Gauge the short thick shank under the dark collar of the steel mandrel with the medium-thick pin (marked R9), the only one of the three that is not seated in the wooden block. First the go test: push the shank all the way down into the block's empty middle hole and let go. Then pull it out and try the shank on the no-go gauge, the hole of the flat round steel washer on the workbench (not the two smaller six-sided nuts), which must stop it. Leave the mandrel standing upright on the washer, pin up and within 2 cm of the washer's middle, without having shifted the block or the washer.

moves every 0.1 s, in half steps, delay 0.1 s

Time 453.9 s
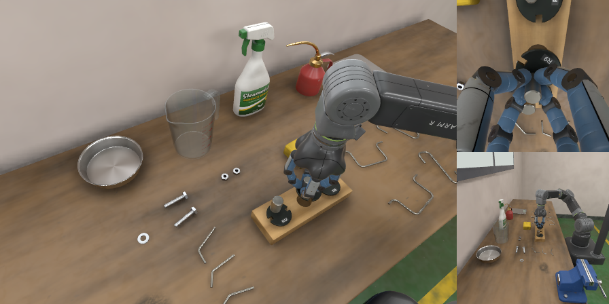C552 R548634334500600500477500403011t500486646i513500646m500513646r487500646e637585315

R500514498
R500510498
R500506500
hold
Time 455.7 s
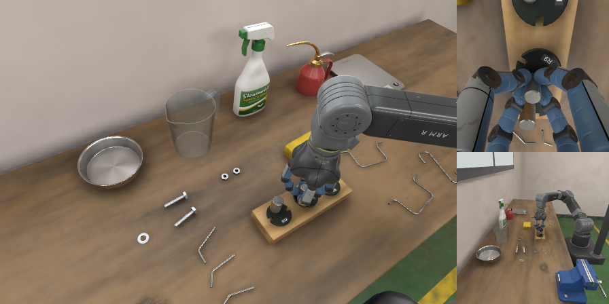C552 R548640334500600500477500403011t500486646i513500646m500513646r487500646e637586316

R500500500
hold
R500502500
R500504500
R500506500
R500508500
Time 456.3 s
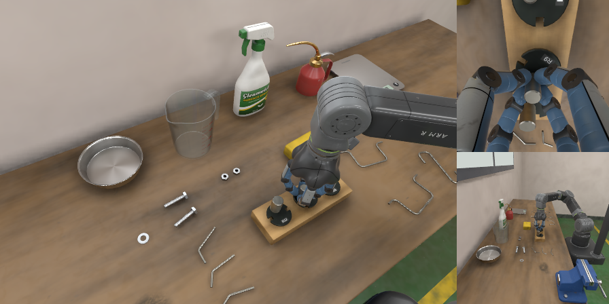C552 R548640334500600500477500403011t500486646i513500646m500513646r487500646e638586316

R502508500e503510506
R502508500e503510506
R500508498
R498508500
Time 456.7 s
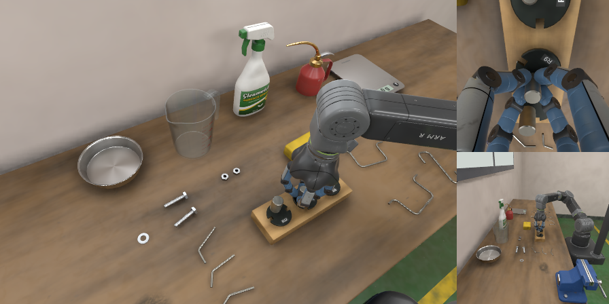C552 R548642334500600500477500403011t500486646i513500646m500513646r487500646e638587317

R498506500
R500504502
hold
hold
Rt500511494i481501489m500481489r519499489
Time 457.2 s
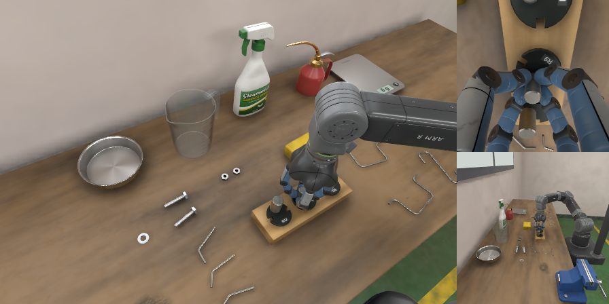C552 R548643334500600500477500403013t500485646i514500646m500514646r486500646e638587317

Rt500499500i499500500m500499500r501500500
R502502500i501500500m500501500r499500500
R502500500t500499500i501500500m500501500r499500500
Rt500499499i501500499m500501499r499500499
Rt500498499i502500499m500502499r498500499
Rt500490500i509500500m500510500r490500500
Rt500485501i515500500m500516500r483500499
Rr486500500
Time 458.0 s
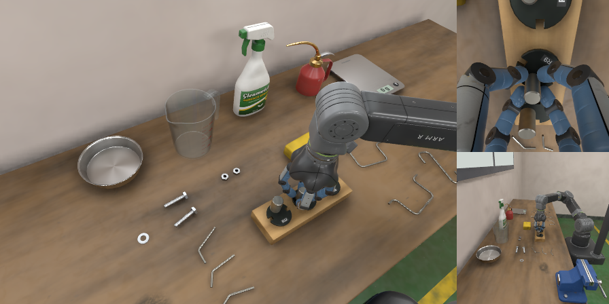C552 R548643334500600500477500403026t500479646i520500646m500520646r480500646e638587317

Ri509500501m500508501
Rr497500501
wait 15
Rt500502500i497500500m500496500r503500500
Rt500505500i494500500m500494500r505500500
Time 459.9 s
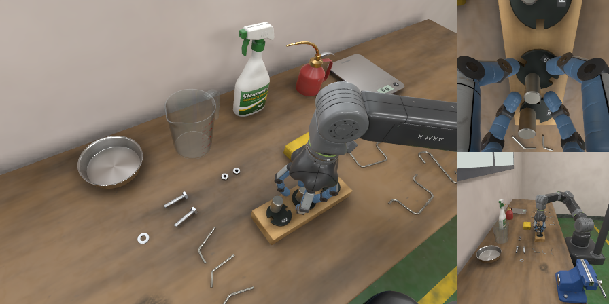C552 R548643334500600500477500403047t500468646i531500647m500531647r468500647e638587317

Rm500494500r505500500
Rt500505500i494500500m500494500r505500500
Rt500505500i494500500m500494500r505500500
Ri494500500m500494500r505500500
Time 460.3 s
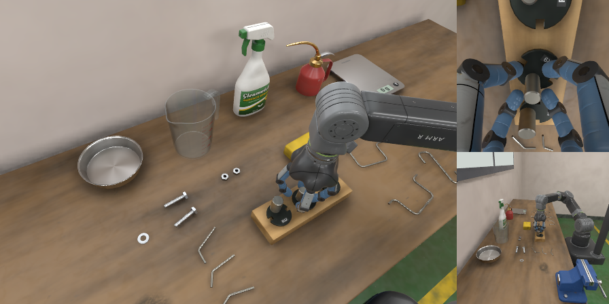C552 R548643334500600500477500403033t500475646i524500647m500524647r474500647e638587317

Rt500505501i494500500m500494500r505500500
Rt500505500i494500499m500494499r506500499
Rt500505500i494500500m500494500r506500500
Rt500506500i494500500m500494500r505500500
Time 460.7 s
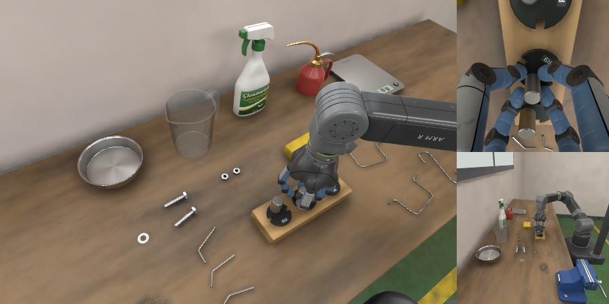C552 R548643334500600500477500403022t500480647i518500647m500518647r480500646e638587317

Rt500505500i495500500m500494500r505500500
Rt500505500i494500500m500499499r505500500
Rt500501500i499500500r506500500
Rt500510495i485500492m500483492r514500493
Rt500519488i472500481m500469481r526500482
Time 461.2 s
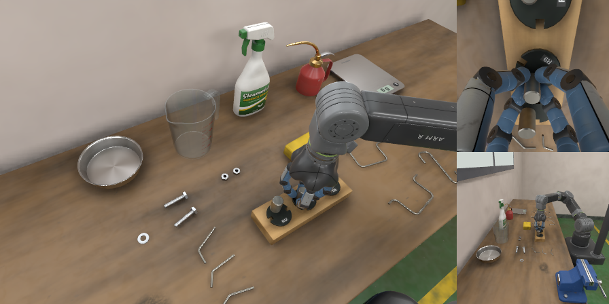C552 R548643334500600500477500403015t500485648i515500648m500516647r484500648e638587317

Rt500523485i467500476m500465477r531500477
Rt500518489i473500482m500472482r525500483
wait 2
Rr525501484
R500496498
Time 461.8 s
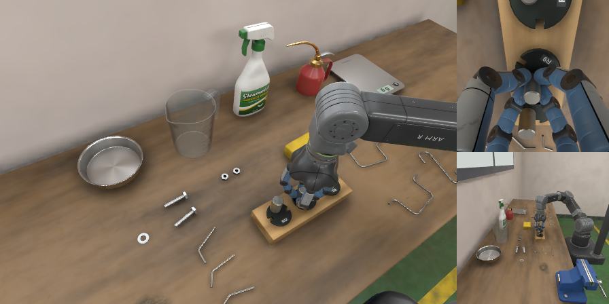C552 R548643334500600500477500403011t500486646i513500647m500513647r486500646e638587317

R498494498
R498490500
R498488500
R500484500
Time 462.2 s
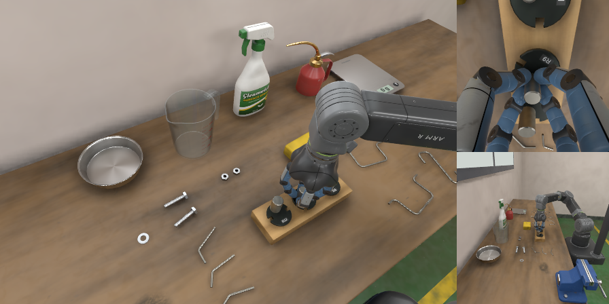C552 R548642333500600500477500403011t500486646i513500647m500513647r486500646e638587317

R500482500t500519488i471501480m500471481r526500482
R500478502t500522486i468501477m500468478r529500479
R500478502t500524484i465501474m500465474r532500476
R502478502t500525484i464500472m500464473r534500475
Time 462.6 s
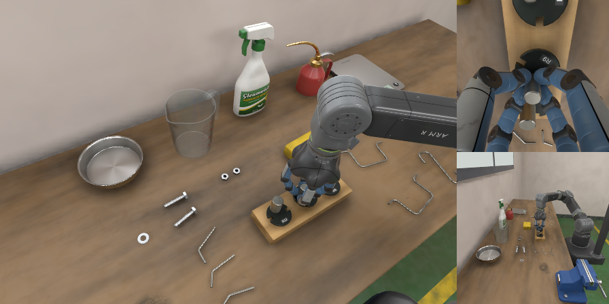C552 R548639334500600500477500403011t500486646i513500647m500513647r486500646e637586316

R502480500
R502482500
R500484500
R500486500
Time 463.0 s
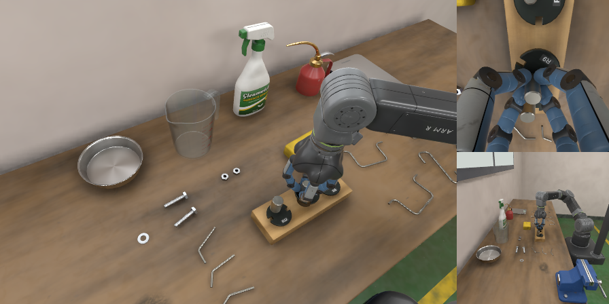C552 R548636334500600500477500403011t500486646i513500647m500513647r486500646e637585316

hold
R500492498
hold
R500496500
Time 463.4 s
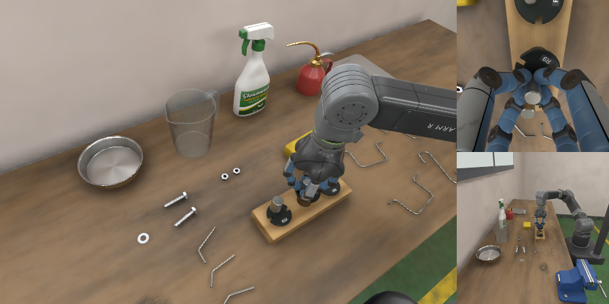C552 R548634333500600500477500403011t500486646i513500647m500513647r486500646e637585315

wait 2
R500496500
R500492500
R500486500
R500482500
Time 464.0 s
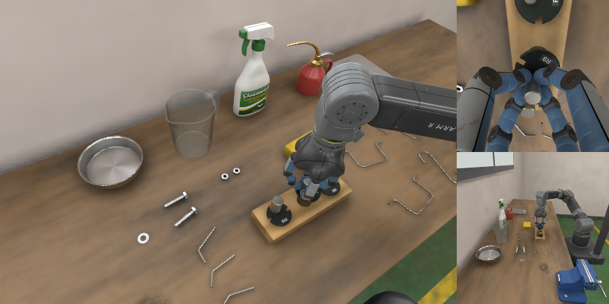C552 R548634334500600500477500403011t500486646i513500647m500513647r486500646e637584315

R498476500
R498470498
R494462499
R490458498
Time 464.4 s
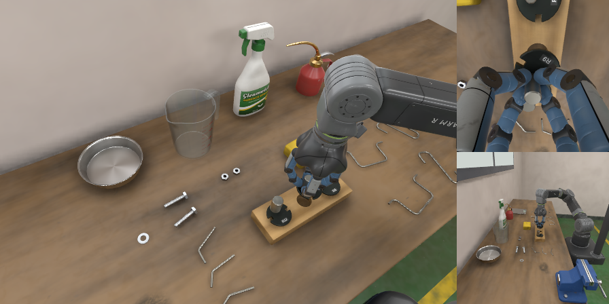C552 R548630334500600500477500403011t500486646i513500647m500513647r486500646e636583314

R481454495e476488504
R473454494
R460456490
R449462488
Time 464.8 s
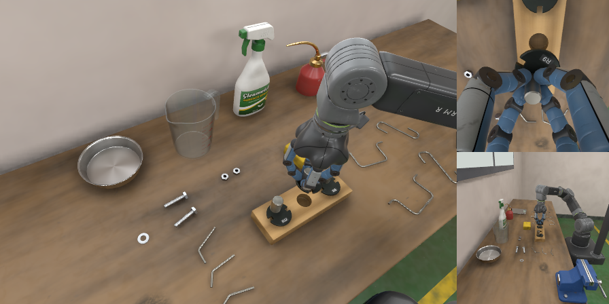C552 R545623333500600500477500403011t500486646i513500647m500513647r486500646e633581315

R439470485
R433476484
R426482481
R424484479
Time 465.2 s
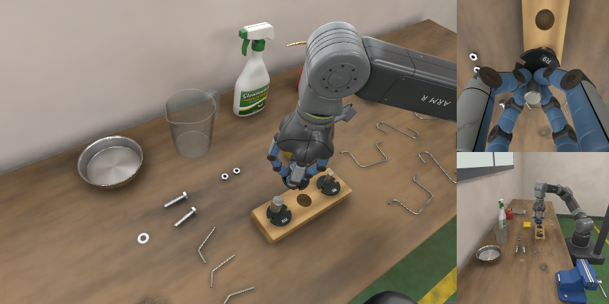C552 R536618331500600500477500403011t500486646i513500647m500513647r486500646e623576316

R420488480e427486509
R416490479
R414494479i464501471m501464473r533501474
R411496477
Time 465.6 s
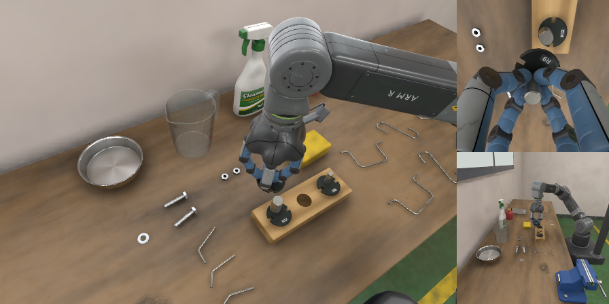C552 R522615327500600500477500403011t500486646i513500647m500513647r486500646e610573317

R411500477
R409502478
R412504479e415508501
R412506479
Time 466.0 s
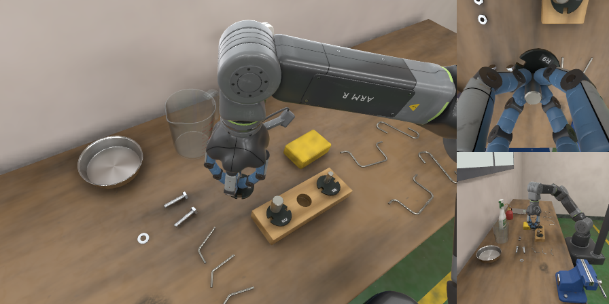C552 R507615323501600500477500403011t500487646i513500647m500513647r486500646e596572317

R414508479
R415510477
R418512478
R420514478
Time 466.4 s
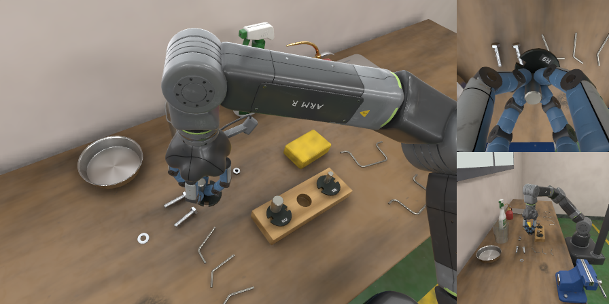C552 R492617320501600500477500403011t500487646i513500647m500513647r486500646e581574316

R422516478
R426518479
R430518481
R434520482
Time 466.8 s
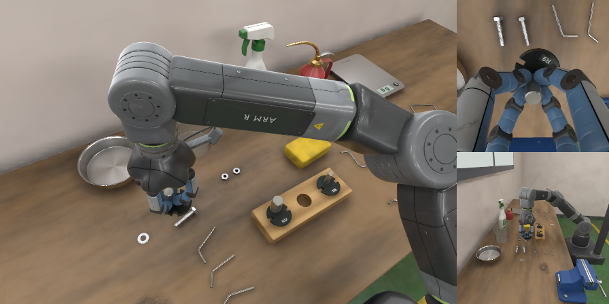C552 R478620316500600500477500403011t500487646i513500647m500513647r486500646e567578313

R439520485
R445522486
R454524489
R460524490
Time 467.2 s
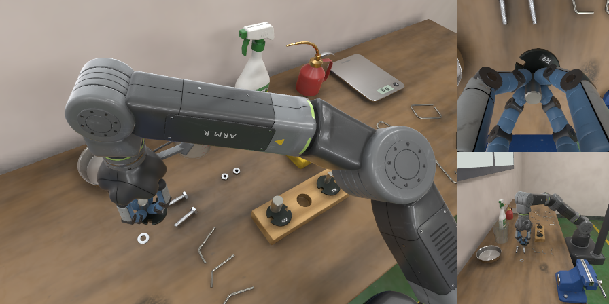C552 R467624313501600500477500403011t500487646i513500647m500513647r486500646e556582309

R469526493
R477524494
R486524498
R490520500
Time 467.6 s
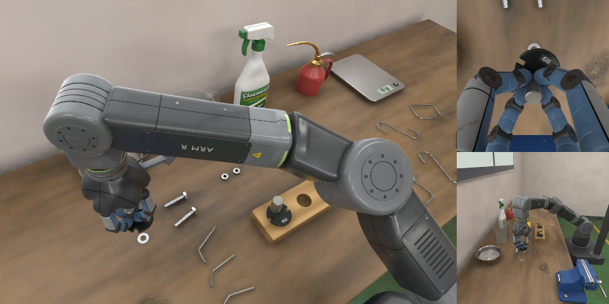C552 R461629311500600500477500403011t500487646i513500647m500513647r486500646e550586307

R494514499
R498508498
R500504500
hold
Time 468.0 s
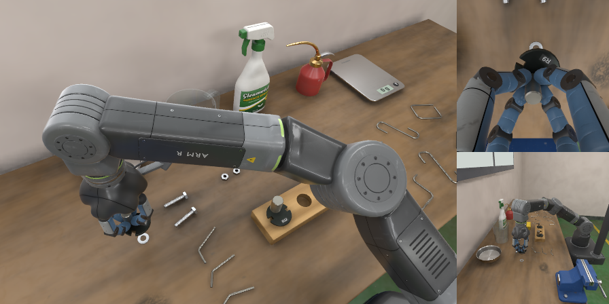C552 R460631311500600500477500403011t500487646i513500647m500513647r486500646e549587307

Rt501524484i463502471r533500476
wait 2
R500500500
R500502500
R500506500
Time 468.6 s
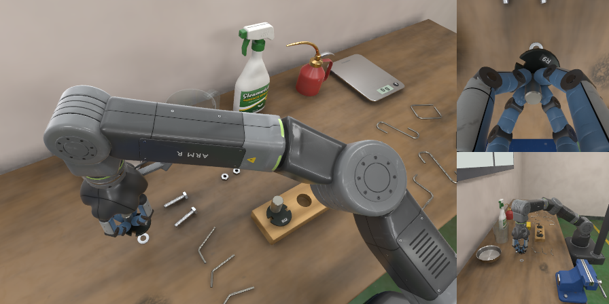C552 R460632311500600500477500403011t500487646i513500647m500513647r486500646e549587308

R502508500
R502512502498500498500
R500514502
R498516502497500496500
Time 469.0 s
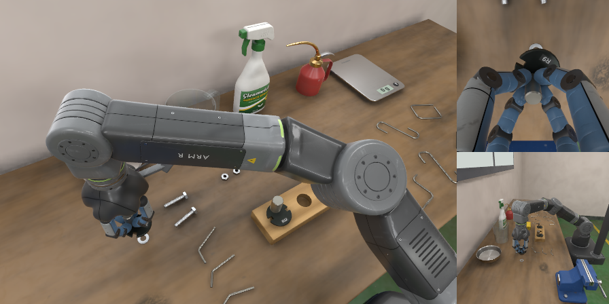C552 R460633311500600500477500403011t500487646i513500647m500513647r486500646e550587308

R498514500t501524484i463502470m500464474r533500475
R500516500499500496500t501524484e493514505
R500516500t501524484
R500518500t501524484
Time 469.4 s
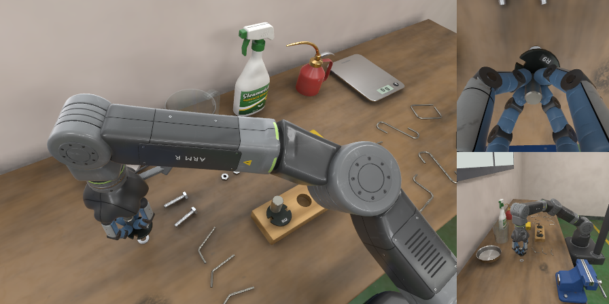C552 R460636312502600499477499403011t500487646i513500647m500513647r486500646e549589308

R500518500500500498500t501524484
R500518500t501524484
R500518500500500498500t501524484
R500516500t501524484
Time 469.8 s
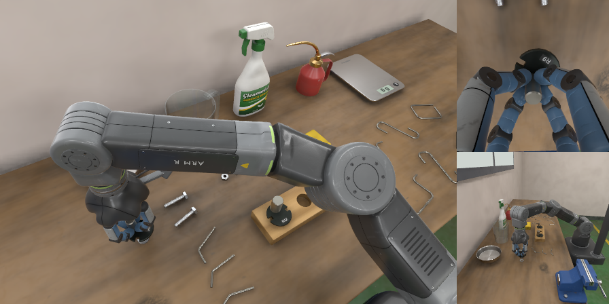C552 R460640312503600499477499403011t500487646i513500647m500513647r486500646e548591309

R500516500t501524484
R502514500t501524484
R502514502t501524484
R502510502t501524484
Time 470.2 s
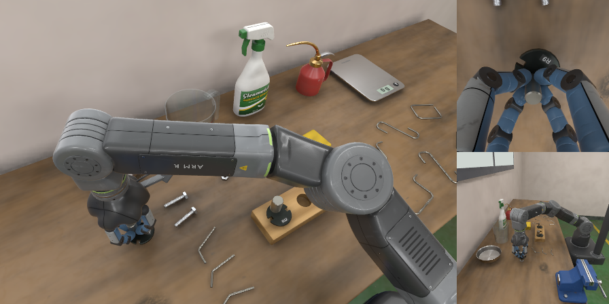C552 R460643312504600499477499403011t500487646i513500647m500513647r486500646e548592310

R500510500t501524484
R500506500t502524484
R498506500t502524484
R498504500t502524484
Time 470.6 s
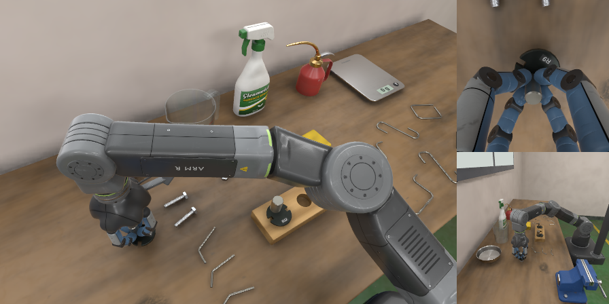C552 R460645312504600499477499403011t500487646i513500647m500513647r486500646e549592311

Rt502524484
Rt502524484
R500502498t502524484
Rt502524484
Rt502523484
